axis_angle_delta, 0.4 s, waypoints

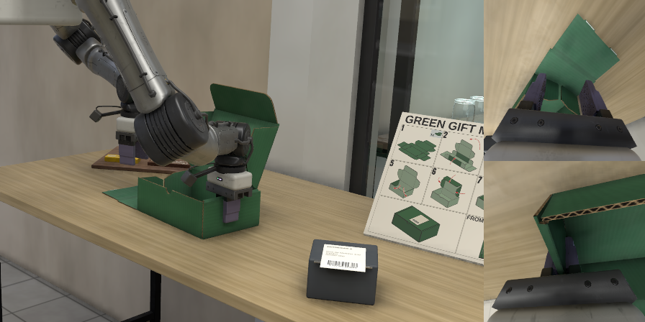R 389 -219 42, 0 0 -100, -16 99 0, 8. L 309 95 111, 1 3 -100, 81 59 2, 59. Base. Camera -422 -1490 532, 54 81 -24, 84 -54 4

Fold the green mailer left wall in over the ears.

right position: 0.0 0.0 0.0; rotation: 0.89 0.37 0.27 0.1; gripper: 0.0
left position: 0.5 5.2 -0.5; rotation: 0.05 -0.04 1.00 17.0; gripper: 0.5
